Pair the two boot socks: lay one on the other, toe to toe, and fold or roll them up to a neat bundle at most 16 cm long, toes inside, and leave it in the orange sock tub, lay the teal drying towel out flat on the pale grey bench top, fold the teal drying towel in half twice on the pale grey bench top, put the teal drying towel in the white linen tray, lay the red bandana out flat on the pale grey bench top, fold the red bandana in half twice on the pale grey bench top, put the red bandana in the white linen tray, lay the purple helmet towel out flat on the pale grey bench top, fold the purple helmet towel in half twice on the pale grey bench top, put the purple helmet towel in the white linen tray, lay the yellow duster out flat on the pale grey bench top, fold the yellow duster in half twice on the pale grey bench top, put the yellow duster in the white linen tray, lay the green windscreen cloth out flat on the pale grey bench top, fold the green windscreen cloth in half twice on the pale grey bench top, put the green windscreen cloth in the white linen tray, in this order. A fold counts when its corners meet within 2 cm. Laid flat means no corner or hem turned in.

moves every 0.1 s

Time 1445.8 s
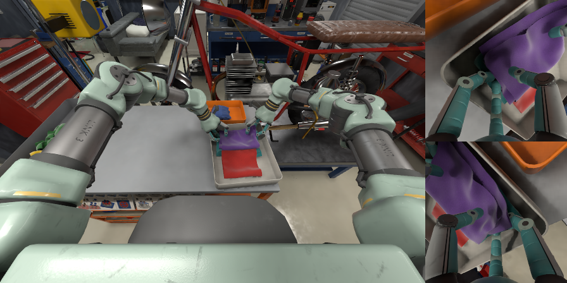C552 R550640372467593483590536523022t500466647i510505647m490506646e588563317 L506642365544590494590457505022t500534647i510494646m490494647e440548326 E500552

R508497497502502490500 L490497498499498509500e507499500
R507493497502502491500 L490495499499498507500
R505492498501502493500 L492494499499499506500i501499501
R503492498501501495500 L493495498
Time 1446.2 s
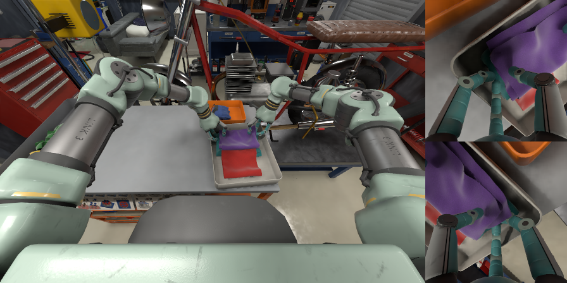C552 R553639372476596485594527521022t500466647i510505647m490506646e589559317 L503641366536593494593465507022t500534647i510495646m490494647e441546326 E500552

Li501497502e501503500
R500496498500500498500
Li500496501
Li499496500
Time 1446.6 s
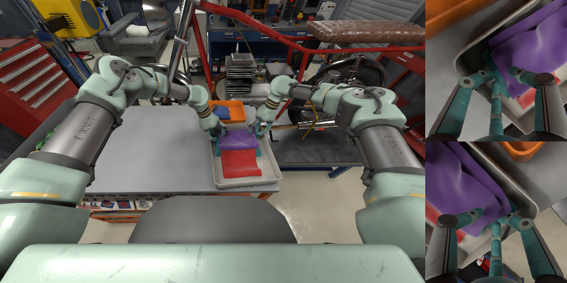C552 R554638372479597485595524521022t500466647i510505647m490506646e589558317 L502640365534594494594467507023t500534647i511494648m490494647e442545326 E500552

Li498496499
Li499495499
Li500496499
Li501498499
Li502499500
L498499499i503501501
R499495498501500501500 L497496499501500499500i504502502
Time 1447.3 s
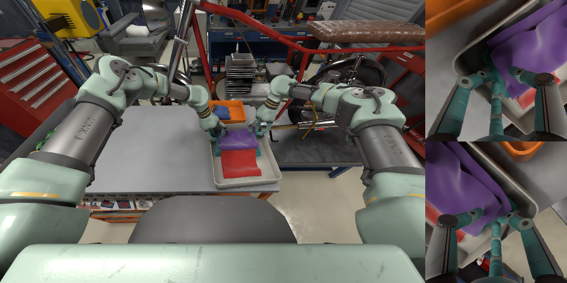C552 R554638372479597485595524520022t500466647i510505647m490506646e589558317 L502640365534594494594467507022t500534647i510494646m490494647e442545326 E500552

R500491498502499502500 L496491498502500498500i502503502e490502500
R502487498502499504500 L496487497503500497500i500502501e484499499
R503485497502499504500 L496485497504500497500i498500500e482499499
R504484497502499505500 L497484497504501496500
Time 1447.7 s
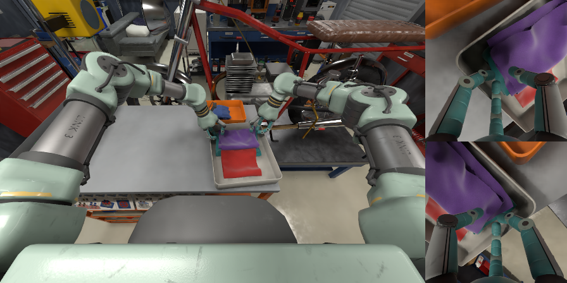C552 R555634372475596487594527522022t500466647i510505647m490506646e592556315 L501637365536593497593464506023t500534647i511496647m490494647e437544325 E500552

R504484497503499504500 L496485497504501496500i499498500
R503488498502499504500 L497488497
hold
hold
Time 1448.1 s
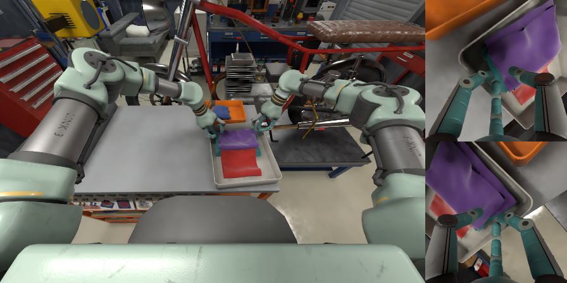C552 R556631372472595489592530523022t500466647i510505647m490506646e596555314 L500634365539592499592461504022t500534647i510494647m490494647e433541325 E500552

R500498499500500500500
hold
R499498498
R499498498501501500500
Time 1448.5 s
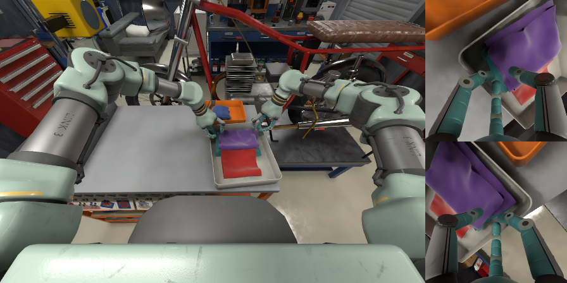C552 R556631372472595489592530523022t500466647i510505647m490506646e596555314 L500634365539592499592461504022t500534647i510494647m490494647e433541325 E500552

R498500497502504500500
R498502496504508500500
R496505496506513501500
R496507496508517501500
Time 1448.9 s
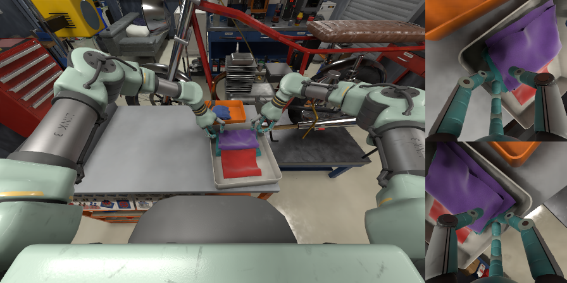C552 R555632371471595496594530516022t500466647i510505647m490506646e599554312 L500634365539592499592461504022t500534647i510494647m490494647e433541325 E500552

R496509496509519502500
R497510496508517502500
R496512496506512502500
R496513497
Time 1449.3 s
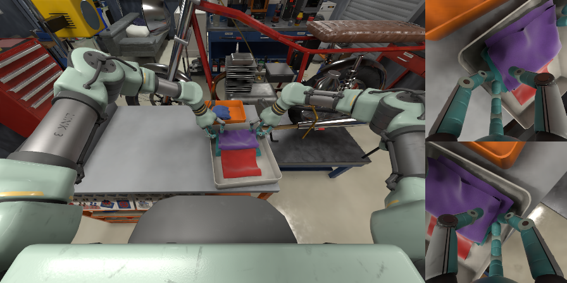C552 R554636371469595509595531502022t500466647i510505647m490506646e605555308 L500634365539592499592461504022t500534647i510494647m490494647e433541325 E500552

R495514498
R495512498
R493508499
R493504498
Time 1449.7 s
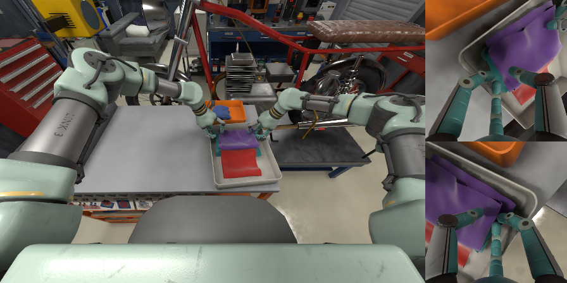C552 R553640371469595510595531501022t500466647i510505647m490506646e604557308 L500634365539592499592461504022t500534647i510494647m490494647e433541325 E500552

hold
hold
R498498498
hold
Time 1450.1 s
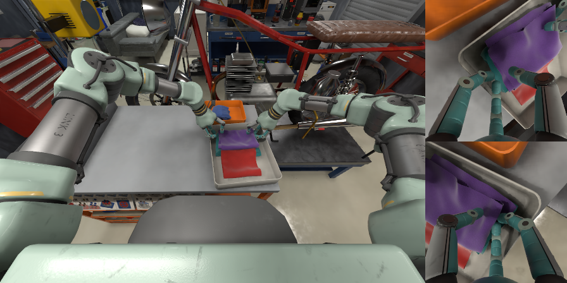C552 R552641371469595510595531501022t500466647i510505647m490506646e604557308 L500634365539592499592461504022t500534647i510494647m490494647e433541325 E500552

hold
hold
hold
R499498499
R499498500
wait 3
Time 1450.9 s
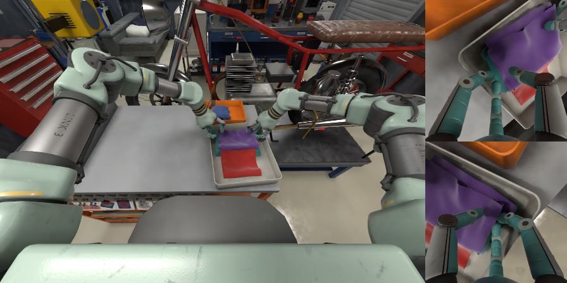C552 R552641371469595510595531501022t500466647i510505647m490506646e604557309 L500634365539592499592461504022t500534647i510494647m490494647e433541325 E500552

Rt500507501i496498499m504497499
Rt500506502
Rt500506502i496498499
Rt500506501
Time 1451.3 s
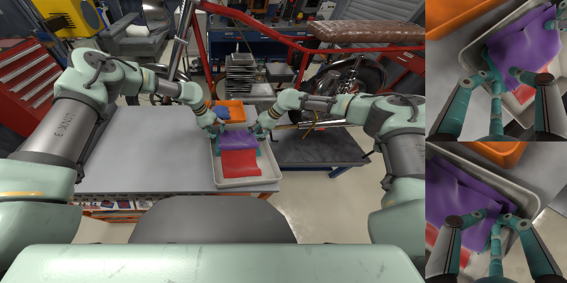C552 R552641371469595510595531501013t500472649i507504646m493504646e604557309 L500634365539592499592461504022t500534647i510494647m490494647e433541325 E500552

Rt500508500
Rt500510499
Rt500510498
Rt500511498
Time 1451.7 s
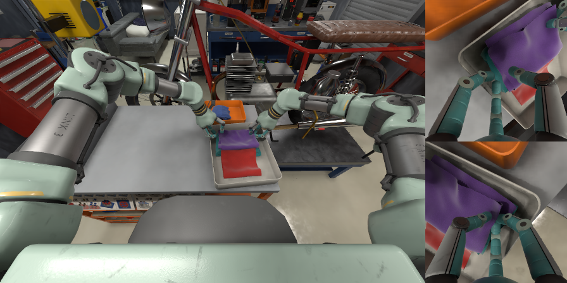C552 R552641371469595510595531501006t500482648i507504646m493503646e604557309 L500634365539592499592461504022t500534647i510494647m490494647e433541325 E500552

Rt500511497
Rt500511497
Rt500509497
Rt500508497
hold
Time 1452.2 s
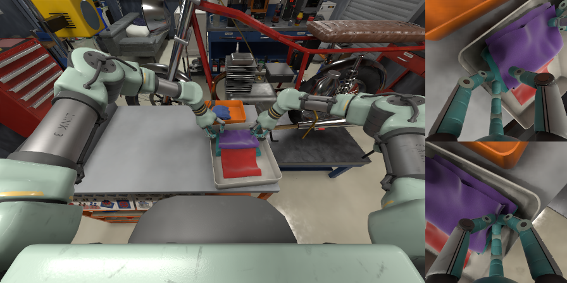C552 R552641371469595510595531501002t500490647i506506646m493505646e604557309 L500634365539592499592461504022t500534647i510494647m490494647e433541325 E500552

hold
R499497499
R499495499
R500494500
R501493500
R502494501501500498500
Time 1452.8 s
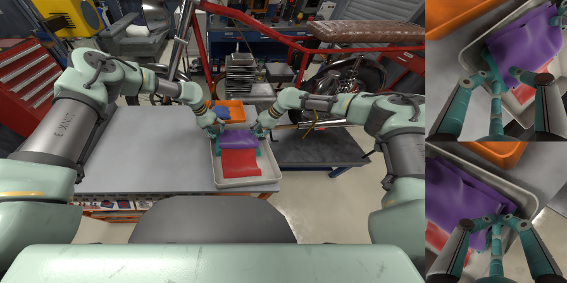C552 R552639372469595510595531501002t500490647i506506646m493505646e604557309 L500634365539592499592461504022t500534647i510494647m490494647e433541325 E500552

R503495502
R504497503501500497500
R504498503
R504498503501500498500
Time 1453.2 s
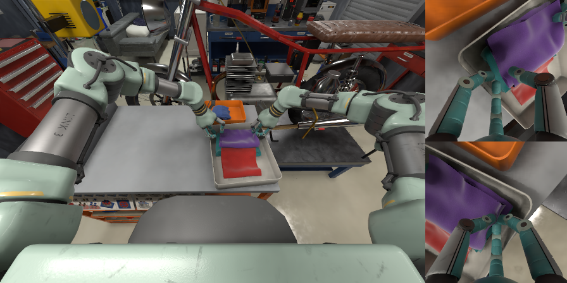C552 R554639373471595511596529501002t500490647i506506646m493505646e603556309 L500634365539592499592461504022t500534647i510494647m490494647e433541325 E500552

hold
hold
R500498499
hold
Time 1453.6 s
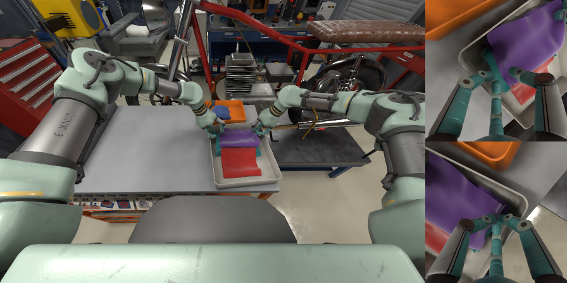C552 R554639373472595511596528501002t500490647i506506646m493505646e603556309 L500634365539592499592461504022t500534647i510494647m490494647e433541325 E500552

hold
R498500498500501495500
R497502497500501492500
hold
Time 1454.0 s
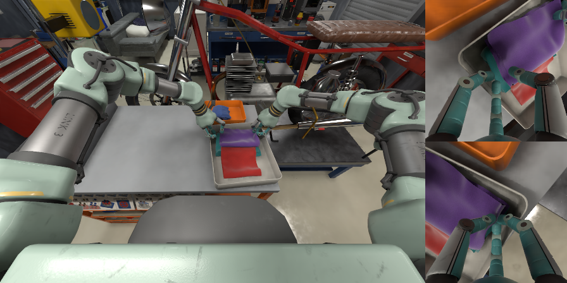C552 R554639373475596511597525501002t500491647i506506646m493505646e602555310 L500634365539592499592461504022t500534647i510494647m490494647e433541325 E500552

R498500498501500495500
hold
hold
R499498498500500500500
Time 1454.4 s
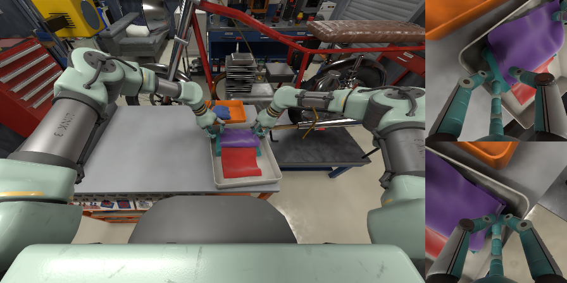C552 R554640373480597512598520501002t500491647i506506646m493505646e601554310 L500634365539592499592461504022t500534647i510494647m490494647e433541325 E500552

hold
hold
Rt500495499i505501500m494502501
hold
Rt500495499i505501500
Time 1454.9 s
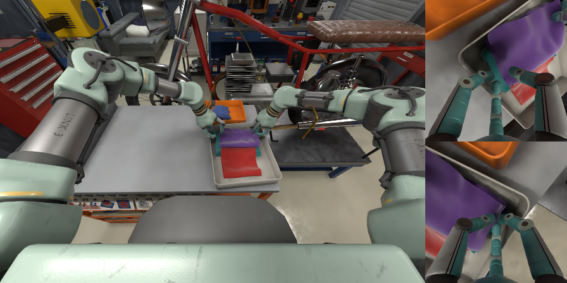C552 R554640373479597512598521501007t500488646i509506646m490506646e601554311 L500634365539592499592461504022t500534647i510494647m490494647e433541325 E500552

Rt500494499i504502500m497502500
Rt500494499
Rt500493500
Rt500491501
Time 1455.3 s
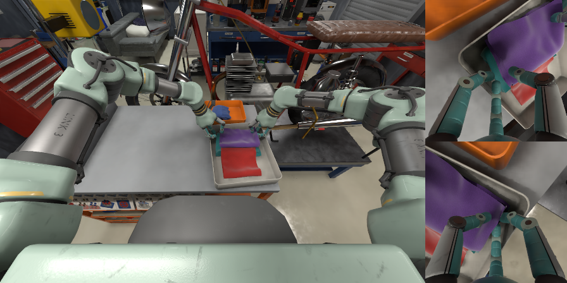C552 R554640373479597512598521501016t500482645i512507646m487508646e601554311 L500634365539592499592461504022t500534647i510494647m490494647e433541325 E500552

Rt500490501
Rt500490501
Rt500490500
Rt500493500
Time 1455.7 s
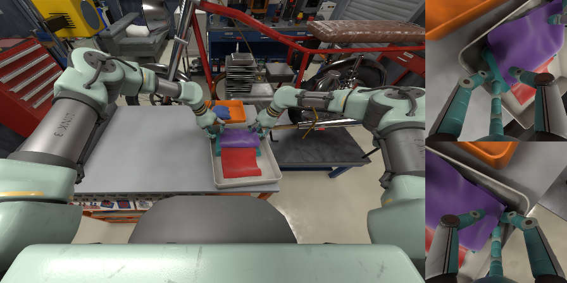C552 R554640373479597512598521501025t500468646i513508646m487508646e601554310 L500634365539592499592461504022t500534647i510494647m490494647e433541325 E500552

Rt500496500
hold
hold
R500497498500500497500 L497497498e496507500
R501495498500500494500e490492507 L495496497e493507500
